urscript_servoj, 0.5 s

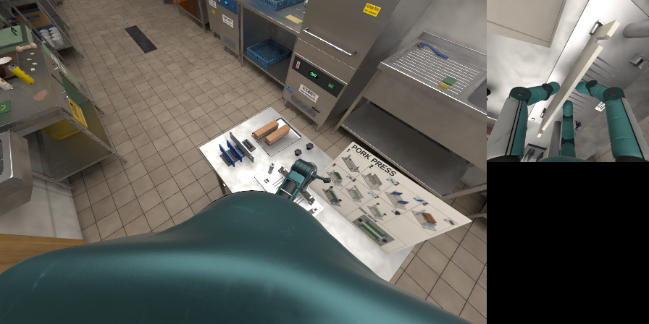R joints 27 7 105 -11 -73 -164, 427 -198 66, 0 0 -100, -73 68 0, 32, tips 0 -24 152, 21 12 152, -20 12 152. Torso joints 783. Base. Camera 94 11 810, 47 8 -88, 17 -99 0
servoj([0.4687, 0.1172, 1.8319, -0.1895, -1.2772, -2.8662])
rq_move(200)
set_thumb([0.000, -0.024, 0.152])
set_index([0.021, 0.012, 0.152])
set_middle([-0.020, 0.012, 0.152])
set_torso([0.783])
set_base([0.000, 0.000, 0.0000])

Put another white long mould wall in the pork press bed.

servoj([0.4477, 0.1982, 2.0215, -0.1945, -1.5456, -2.9002])
set_thumb([0.000, -0.025, 0.152])
set_middle([-0.021, 0.012, 0.152])
